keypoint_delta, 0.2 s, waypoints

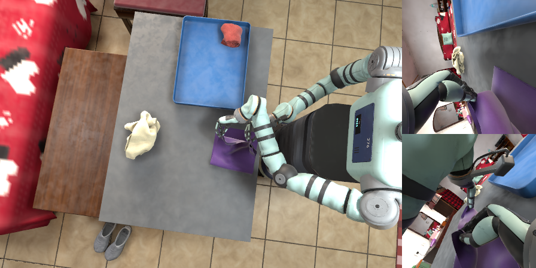R 204 1155 116, -43 -8 -90, -90 17 41, 1, tips 12 26 105, 17 39 104, 3 40 106. L 88 1160 139, -17 68 -72, 97 -1 -24, 0, tips 13 -38 105, 18 -41 105, 3 -45 107. Base. Camera 2034, 0 99 12, 100 0 0

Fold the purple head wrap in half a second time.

R506520502487481509496480507t502512497i500494497m501496498 L507521514489481485489481486t501492498i499503498m501505498 B500500500
